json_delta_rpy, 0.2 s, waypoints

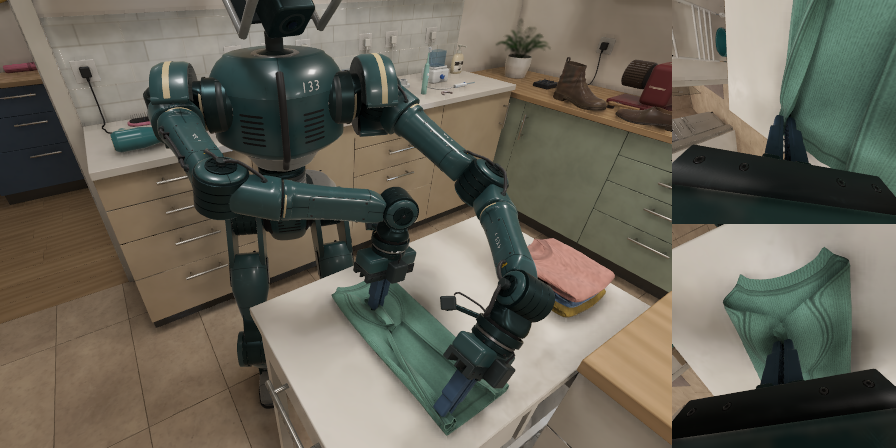R 395 141 847, 10 -15 -98, -32 93 -18, 3. L 623 183 843, 25 -57 -78, -21 75 -62, 4. Base. Camera 895 -45 1402, -80 16 -57, 20 98 0

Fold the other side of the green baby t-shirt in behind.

{"right": {"position": {"x": -0.5, "y": 1.3, "z": 0.6}, "rotation": {"roll": 2.0, "pitch": 0.9, "yaw": 0.0}, "grip": 0.16}, "left": {"position": {"x": -0.9, "y": 0.7, "z": 1.5}, "grip": 0.06}}
